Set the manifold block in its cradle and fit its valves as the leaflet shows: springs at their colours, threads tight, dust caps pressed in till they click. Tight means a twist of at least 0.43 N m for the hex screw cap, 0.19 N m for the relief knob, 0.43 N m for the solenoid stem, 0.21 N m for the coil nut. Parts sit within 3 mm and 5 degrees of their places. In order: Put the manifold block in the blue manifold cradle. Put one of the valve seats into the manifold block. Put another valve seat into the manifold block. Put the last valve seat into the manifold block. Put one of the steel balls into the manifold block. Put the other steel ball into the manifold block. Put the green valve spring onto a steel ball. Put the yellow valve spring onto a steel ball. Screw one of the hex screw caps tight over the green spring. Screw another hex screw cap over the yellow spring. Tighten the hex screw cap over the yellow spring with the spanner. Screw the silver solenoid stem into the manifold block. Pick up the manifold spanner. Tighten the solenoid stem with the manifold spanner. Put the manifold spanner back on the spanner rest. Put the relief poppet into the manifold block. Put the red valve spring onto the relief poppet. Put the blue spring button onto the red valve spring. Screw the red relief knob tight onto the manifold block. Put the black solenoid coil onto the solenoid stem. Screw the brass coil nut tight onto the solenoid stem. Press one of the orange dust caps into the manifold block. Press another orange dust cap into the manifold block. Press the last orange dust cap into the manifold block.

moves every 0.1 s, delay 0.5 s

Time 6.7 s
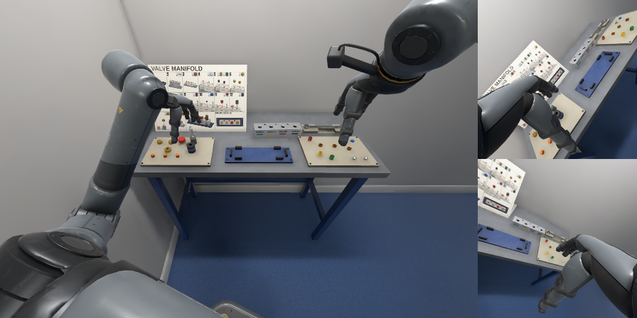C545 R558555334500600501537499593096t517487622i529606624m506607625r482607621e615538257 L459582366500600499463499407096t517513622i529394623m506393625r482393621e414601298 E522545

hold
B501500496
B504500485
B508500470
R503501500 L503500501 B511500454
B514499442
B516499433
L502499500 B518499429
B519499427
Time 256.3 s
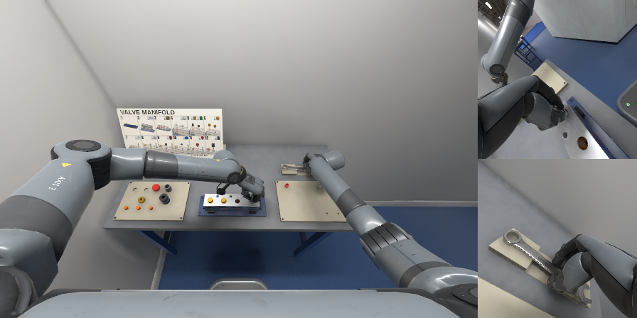C551 R587683382500600500504500600026t517526624i525568625m506568624r487540567e585609273 L513667331500600501403499524003t517463623i524444624m506442624r486457556e421575305 E500552

L502500499500554501500
L501500499500555501500
L502500498500555501500e545495490
L502500498500554501500
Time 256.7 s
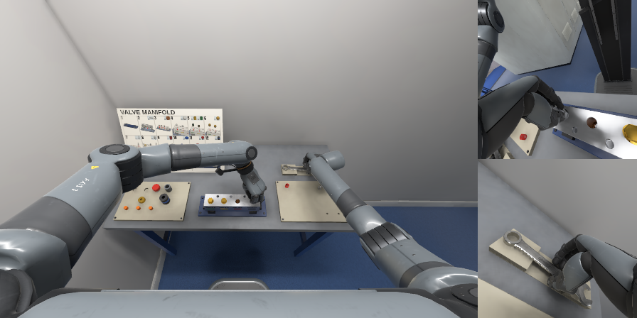C552 R587683382500600500504500600026t517526624i525568625m506568624r487540567e585609272 L513667331501600500440500580003t517462623i524443624m506442624r486457556e437579307 E500552

L501500497500554501500t498490497m500506498
L501500497500543501500e507502496
L500500497500521500500
L500500498500506500500
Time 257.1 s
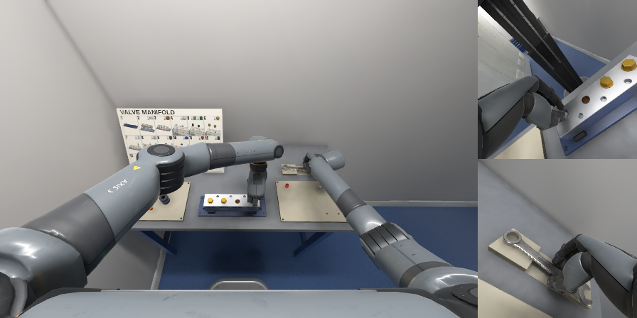C552 R587683382500600500504500600026t517526624i525568625m506568624r487540567e585609272 L513666332501600500515500599003t517462623i524444624m506442624r486457556e461579306 E500552

hold
hold
L500499498t499494498i500501499m500502499
L500497498t501500500i500501500m500501500
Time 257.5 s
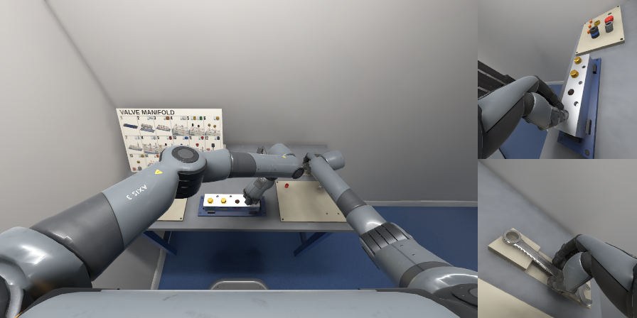C552 R587684382500600500504500600026t517526624i525568625m506568624r487540567e584609272 L514666332500600500574500567003t517463623i524444624m506443624r486457556e470578303 E500552

L500497498t500501500i500499500m500499500
Lt500501500i500498500m500498500
Lt499501500i500498500m500498500
L500499499500496500500t500502500i500497500m500497500
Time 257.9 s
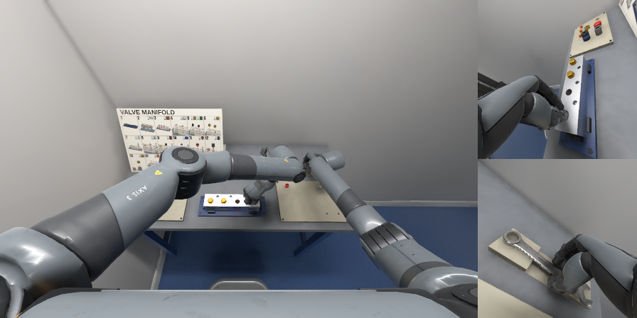C552 R587683382500600500504500600026t517526624i525568625m506568624r487540567e585609272 L514666332500600500581500559003t517463623i524444624m506443624r486457556e470578303 E500552

L500500500500478500500t500506499i501494500m500495500r500501504
L499500500500458500500m500495500r500502506
L498500500500448500500t500503500i500496500r500502507
L497500501500446500500r500501505e469504507
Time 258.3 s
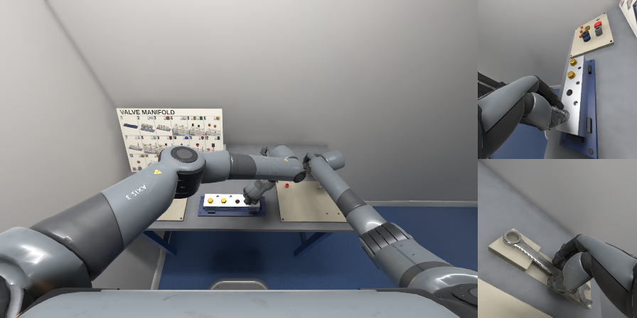C552 R587683382500600500504500600026t517526624i525568625m506568624r487540567e585609272 L514666331500600500581500559007t517466624i524443624m506441624r486457556e469578303 E500552

L498500500500446499500r500500504
L499500499500447499500
L499500499500447499500i500499501e444506501
L499499499500446499500
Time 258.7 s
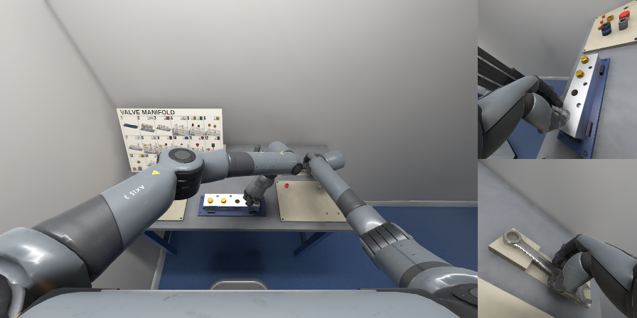C552 R587683382500600500504500600026t517526624i525568625m506568624r487540567e584609273 L514665331500600500558500581017t517471623i525437624m506436624r487459560e468579304 E500552

L499499499500446499500
L500500499500446499500e446503487
L500500499500449499500
L500501498500452498500
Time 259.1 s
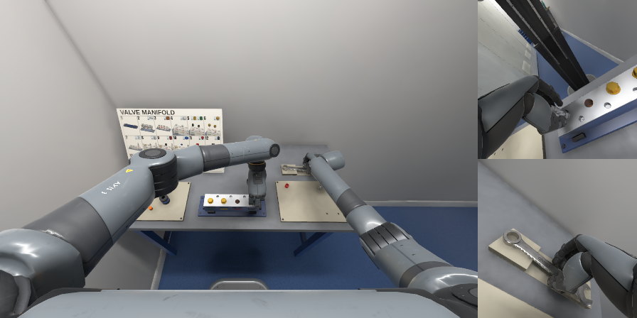C552 R587684382500600500504500600026t517526624i525568625m506568624r487540567e585609272 L514666331499600501482499598020t517472624i525435624m506435624r487460566e451582306 E500552

L502500497500454498500e467516475
L502499497500456498500e476530467
L502499497501457499500
L502500498501454499500
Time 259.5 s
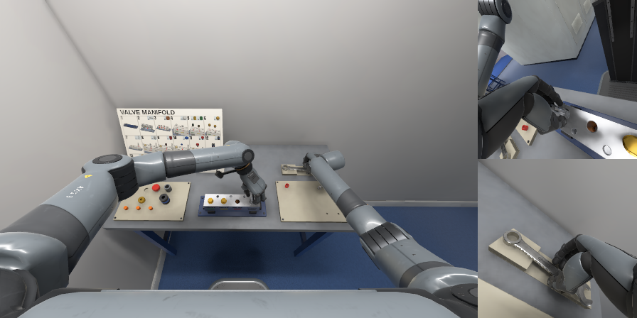C552 R587683382500600500504500600026t517526624i525568625m506568624r487540567e585609272 L513666332498600500417498555020t517472624i525434625m506435624r487459566e428583303 E500552

L503500498502450499500
L502499499502447500500
L502499499501446500500
L502499500501446500500
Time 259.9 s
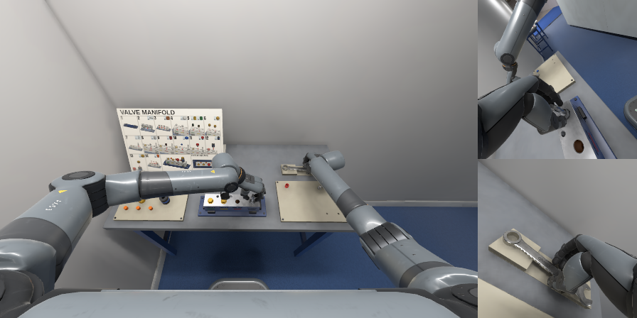C552 R587684382500600500504500600026t517526624i525568625m506568624r487540567e585609272 L514666331499600499401499490020t517472624i525434625m506435624r487459566e414590293 E500552

L502500500501446501500e550524474
L502500500501446501500e551514488
L502499500501446501500
L501498500501446501500e559501495
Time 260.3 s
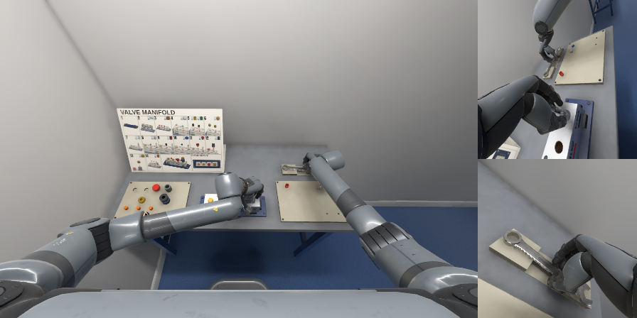C552 R587684382500600500504500600026t517526624i525568625m506568624r487540567e585609272 L514666331500600499425499433020t517472624i525434625m506435624r487459566e418609273 E500552

L502499499501451501500e550494506
L502499499501470501500
hold
L499499500500499501500
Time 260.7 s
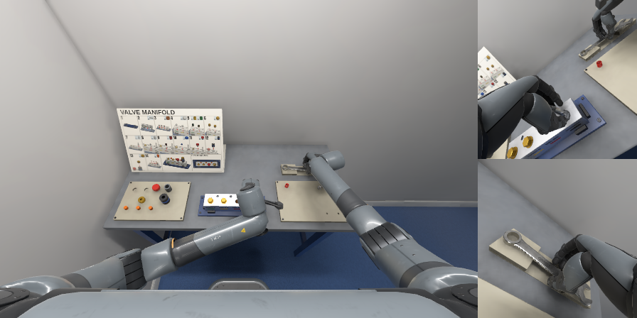C552 R587683382500600500504500600026t517526624i525568625m506568624r487540567e585609273 L515666331501600499506499400020t517472624i525434625m506435624r487459566e437620261 E500552

hold
Lt500497500i500505500m500503500
L501501500t500495500i499506500m500505500e497499505
L501503500t500495500i499507499e496499507
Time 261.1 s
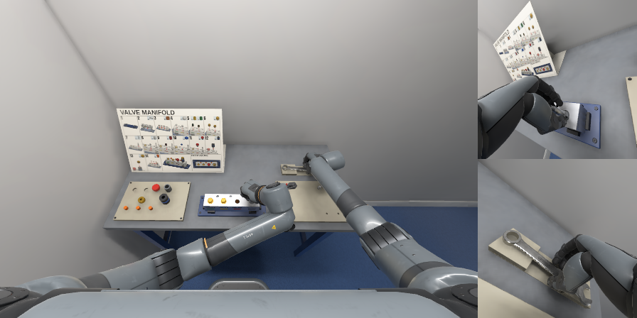C552 R587684382500600500504500600026t517526624i525568625m506568624r487540567e584609273 L515666331501600500566500425020t517472624i525434625m506435624r487459566e456619261 E500552

Lt500496500i500505499m500505500e497499505
Lt500496500i500503500m500505500
Lt500498500i500501500m500501500
Lt501494498i500503499m500501499r500500499
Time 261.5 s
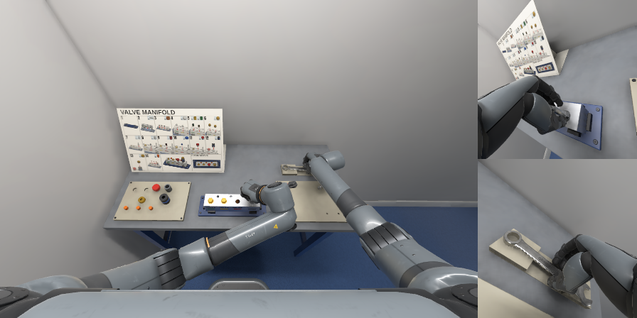C552 R587683382500600500504500600026t517526624i525568625m506568624r487540567e585609273 L515666331500600500567500425019t517471624i525436625m506436624r487459566e457619261 E500552

Lt501489496i500505498m500503498r500500497
Lm500504498
Lt500492498r500500497
L499499500500505500500t501493498r500500497
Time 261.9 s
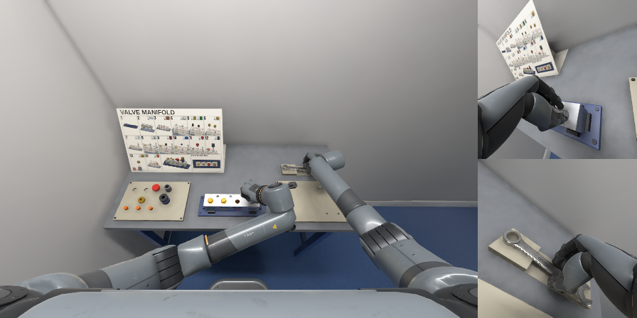C552 R587683382500600500504500600026t517526624i525568625m506568624r487540567e585609272 L515666331500600500566500425007t517466624i524443625m506442625r487459566e455619263 E500552

L499499500500524500500e470500507
L499500500500543500500r500500497
L499500500500552500500t500491498i500504499
L498500500500554500500t500490497i500504499m500504499r500499497
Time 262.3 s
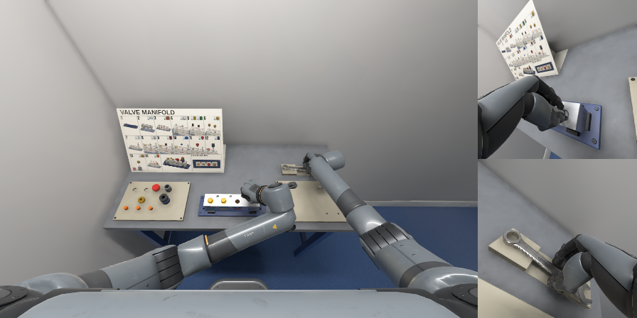C552 R587683382500600500504500600026t517526624i525568625m506568624r487540567e585609273 L515666331500600500566500425004t517464623i524443624m506442624r487459564e455619263 E500552

L498500500500554500500t500488496m500504498
L498500501500554500500t499489496r500499498
L498500501499555500500i500505498r500499499e457467531
L498500501499554500500
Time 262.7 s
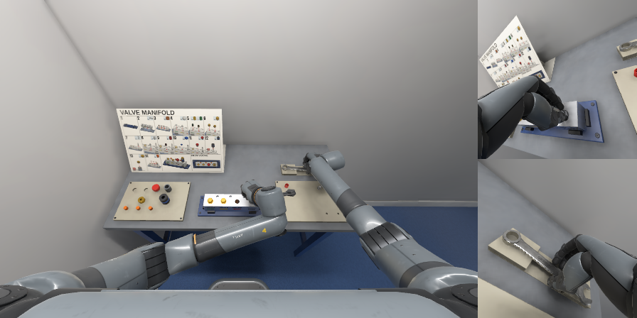C552 R587684382500600500504500600026t517526624i525568625m506568624r487540567e584609273 L515667331500600500538500408003t518464623i524445624m506443624r487459560e444619266 E500552

L499501501499552499500e477450546
L499501502499549499500
L499500502499543499500
L499500502500537500500
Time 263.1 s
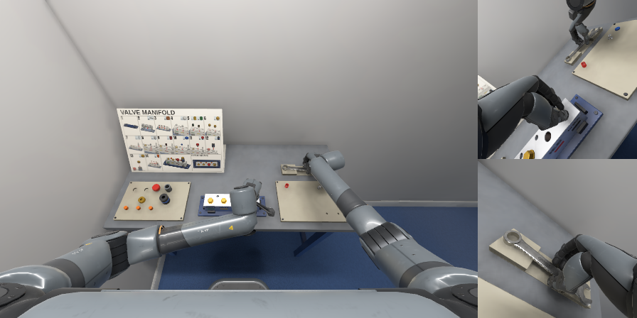C551 R587683382500600500504500600026t517526624i525568625m506568624r487540567e585609273 L515667330499600500460500408003t518463623i524445624m506443624r487458557e422612272 E500552

L499501503500534500500
L499501503500534500500
L499500503500535501500e522499509
L500500503499536501500
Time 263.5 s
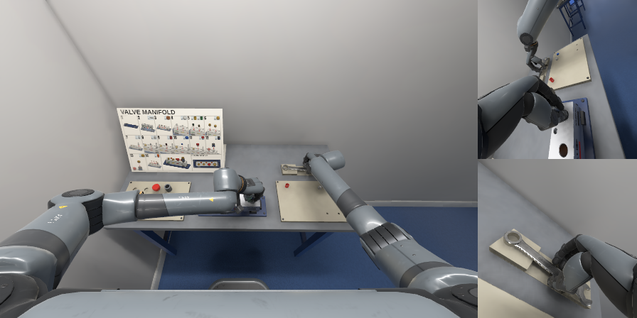C552 R587683382500600500504500600026t517526624i525568625m506568624r487540567e585609273 L515667330500600500407500462002t518463623i524445624m506443623r486458557e413592291 E500552

L500500502499542500500
L500500502499549500500
L501500502499553500500
L502500501500554500500e559500505
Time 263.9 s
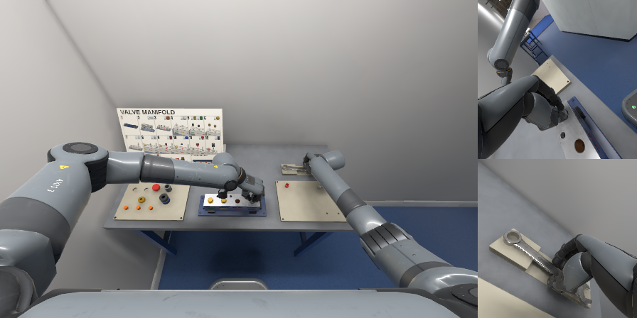C551 R587683382500600500504500600026t517526624i525568625m506568624r487540567e585609273 L513667331500600501401500514002t518463623i524445624m506443623r486458557e420574305 E500552

L502501501500554501500
L502501500500554501500
L502500499500554501500
L502500499500554501500e543495490
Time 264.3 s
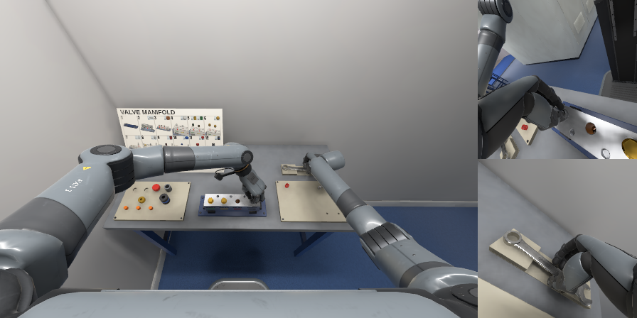C552 R587683382500600500504500600026t517526624i525568625m506568624r487540567e585609273 L513667331500600500428500569002t517462623i524445624m506442624r486458557e433579306 E500552

L502501498500555501500
L502500498501554501500
L501500497500538501500e505502497
L501500497500517501500t498490496i500504499
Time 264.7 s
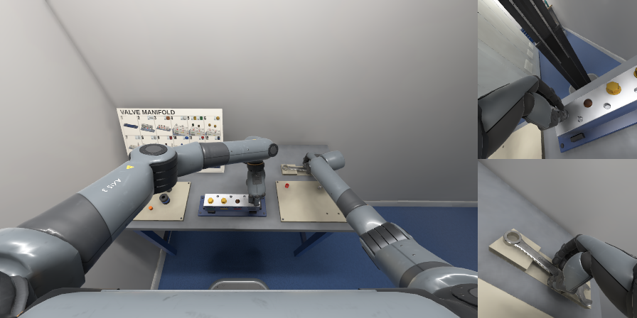C552 R587683382500600500504500600026t517526624i525568625m506568624r487540567e585609272 L513667332501600500489500599002t517462623i524445624m506442624r486458557e457579307 E500552

L501500498500504500500
hold
Rt500501500 Lt499491497i500503499
L501499497t500496499i500501500m500502500
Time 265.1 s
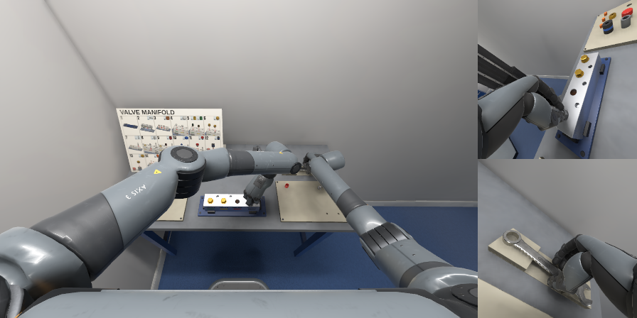C552 R587683382500600500504500600026t517526624i525568625m506568624r487540567e584609272 L513667332500600500564500577002t517463623i524445624m506442624r486458557e470577303 E500552

R500500498500502500500 L501497497t501500500i500499500m500499500
R499499498500504500500 L500497498t500501500i500499500
R499499498500504500500 L500497498t499501500i500498500m500498500
R499499498 Lt499502500i500498500m500498500
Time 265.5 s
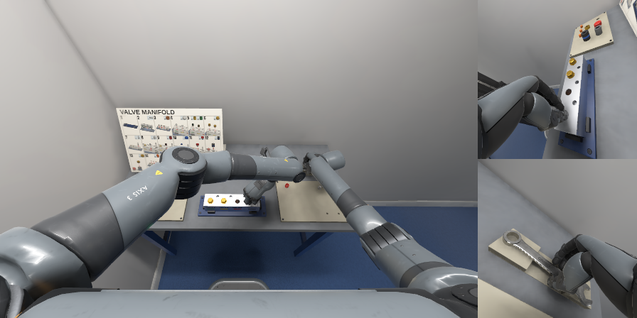C552 R587683382500600500504500600026t517526624i525568625m506568624r487540567e585609272 L514666332500600500581500559003t517463623i524446624m506442624r486458557e470578303 E500552

Lt500503500i500496500m500496500
L500500500500484500500t500505500i501492500m500496500r500501504
L500501500500463500500t500505500m500496500r500501505
L498501501500450500500t500503500r500501505
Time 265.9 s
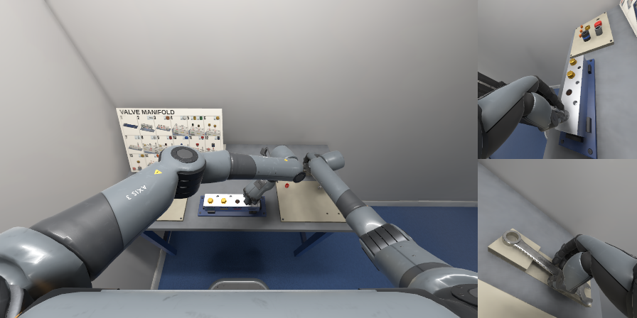C552 R587683382500600500507500600025t517526624i525568625m506568624r487540567e584609271 L514666331500600500581500559006t517465623i524444624m506441624r486458557e469578303 E500552

L497500500500447500500r500501505e473504506
L498500500500446499500r500501505
L499499500500446499500
L499499500499446499500e445507502
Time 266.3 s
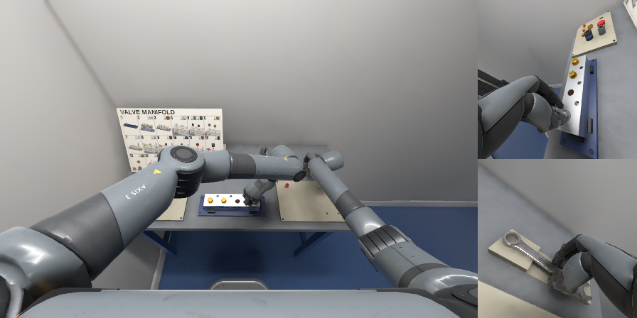C552 R587683382500600500508500600025t517527624i525568625m506568624r487540567e584610272 L514665331500600500575500566014t517469623i525439624m506437624r487458558e469578304 E500552

L499499500500446499500
L499500499500447499500
L500500498500447499500e444503488
L500500498500448499500
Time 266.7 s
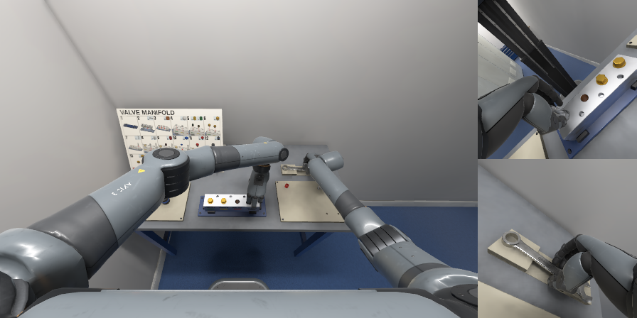C552 R587684382499600500508500600025t517527624i525568625m506568624r487540567e584610271 L514666331500600501508499600020t517472623i525435624m506435624r487460565e458581305 E500552

L500500498500451499500
L501500498500454499500e466513477
L502500498501456499500e473526469
L502499498501456498500
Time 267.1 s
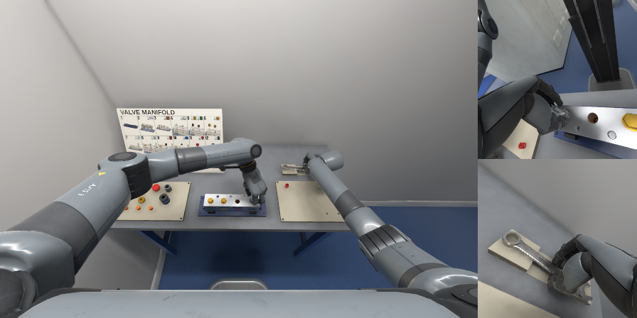C552 R587683382500600500508500600025t517527624i525568625m506568624r487540567e584610271 L513666331499600500434499575020t517472623i525435624m506435624r487460567e435584304 E500552

L503499497501454498500
L502500498501451499500
L502500499502448500500
L502499500502447501500
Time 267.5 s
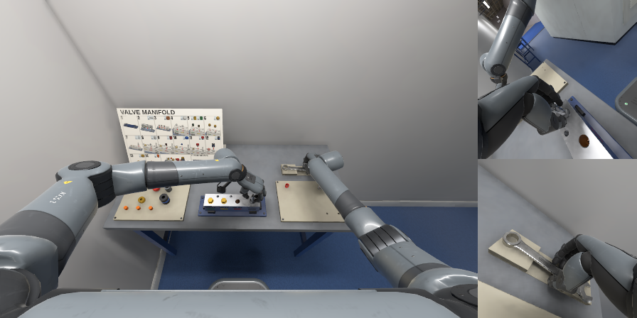C552 R587683382500600500508500600025t517527624i525568625m506568624r487540567e584610272 L513666331498600499402498519020t517472623i525435624m506435624r487460567e417586298 E500552

L502499500501446501500
L502499500501446500500
L502500500501446501500e550516482
L501500500501446501500
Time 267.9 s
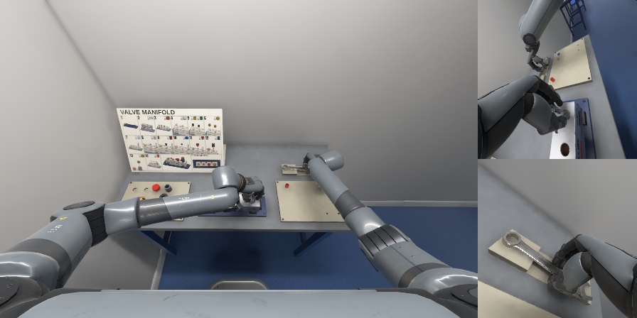C552 R587683382500600500508500600025t517527624i525568625m506568624r487540567e584610271 L514666331500600498416499445020t517472623i525435624m506435624r487460567e414603280 E500552

L501498500502446501500e557503495
L502499499501447501500e551495509
L502498499500464501500e532492515
hold
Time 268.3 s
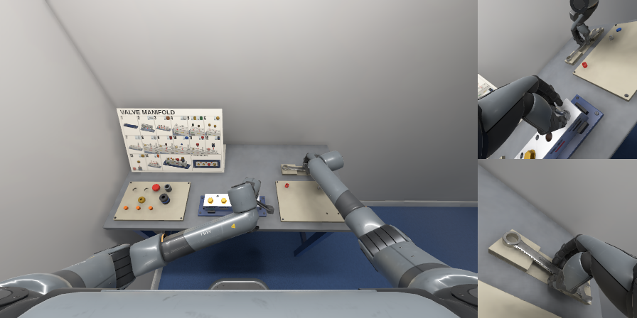C552 R587683382500600500508500600025t517527624i525568625m506568624r487540567e584610272 L514666331501600498480499402020t517472623i525435624m506435624r487460567e431619262 E500552

L500499500500497501500
hold
hold
Rt500502500i500498500m500499500 L500501500t500499500i500501500e497499503
